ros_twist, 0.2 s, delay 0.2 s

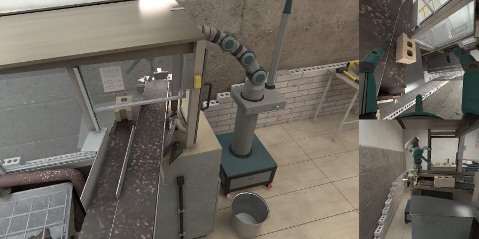R 109 -848 1285, 58 -66 -48, -54 -75 39, 184, tips 0 -106 179, 91 53 178, -92 53 179. Camera 1451 -902 1965, -76 18 -62, 24 97 -2

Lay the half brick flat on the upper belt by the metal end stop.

twist: {linear: {x: 0.004, y: -0.005, z: -0.002}, angular: {x: -0.01, y: 0.00, z: 0.01}}
gripper: {position: 0.184}
thumb: {thumb_x: 0.000, thumb_y: 0.000, thumb_z: 0.000}
index: {index_x: 0.000, index_y: 0.000, index_z: 0.000}
middle: {middle_x: 0.000, middle_y: 0.000, middle_z: 0.000}
